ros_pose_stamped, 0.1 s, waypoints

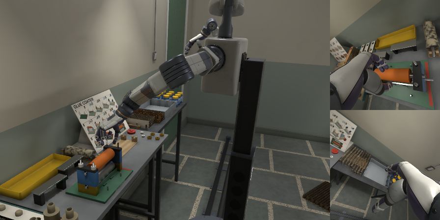R 340 -422 515, 0 0 -100, 100 0 0, 96, tips 15 -12 123, 21 106 124, 4 106 125, -13 107 122, -28 104 102. L 422 491 192, 1 1 -100, -80 -61 -2, 36, tips 15 -21 124, 23 -72 125, 6 -72 125, -10 -41 66, -21 -39 60. Base. Camera -241 1412 701, 37 -88 -30, -91 -40 4
right_pose: {position: {x: 0.3401, y: -0.4224, z: 0.5153}, orientation: {x: 0.707, y: 0.707, z: -0.001, w: 0.000}}
right_gripper: {position: 0.0960}
right_thumb: {thumb_x: 0.0150, thumb_y: -0.0120, thumb_z: 0.1231}
right_index: {index_x: 0.0211, index_y: 0.1057, index_z: 0.1242}
right_middle: {middle_x: 0.0040, middle_y: 0.1062, middle_z: 0.1253}
right_ring: {ring_x: -0.0125, ring_y: 0.1067, ring_z: 0.1216}
right_little: {little_x: -0.0281, little_y: 0.1044, little_z: 0.1022}
left_pose: {position: {x: 0.4222, y: 0.4912, z: 0.1917}, orientation: {x: -0.896, y: 0.444, z: -0.003, w: 0.009}}
left_gripper: {position: 0.0357}
left_thumb: {thumb_x: 0.0145, thumb_y: -0.0214, thumb_z: 0.1241}
left_index: {index_x: 0.0233, index_y: -0.0723, index_z: 0.1252}
left_middle: {middle_x: 0.0063, middle_y: -0.0720, middle_z: 0.1250}
left_ring: {ring_x: -0.0102, ring_y: -0.0406, ring_z: 0.0661}
left_little: {little_x: -0.0214, little_y: -0.0387, little_z: 0.0600}
base: {forward: 0.0000, left: 0.0000, turn_left: 0.000}

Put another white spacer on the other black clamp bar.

right_pose: {position: {x: 0.3396, y: -0.4224, z: 0.5147}, orientation: {x: 0.707, y: 0.707, z: 0.000, w: 0.000}}
left_pose: {position: {x: 0.4362, y: 0.4158, z: 0.1919}, orientation: {x: -0.894, y: 0.449, z: -0.001, w: 0.009}}
left_thumb: {thumb_x: 0.0146, thumb_y: -0.0215, thumb_z: 0.1241}
left_index: {index_x: 0.0232, index_y: -0.0722, index_z: 0.1252}
left_middle: {middle_x: 0.0063, middle_y: -0.0721, middle_z: 0.1249}
left_ring: {ring_x: -0.0103, ring_y: -0.0405, ring_z: 0.0654}
left_little: {little_x: -0.0212, little_y: -0.0387, little_z: 0.0601}
base: {forward: 0.0000, left: 0.0007, turn_left: 0.000}
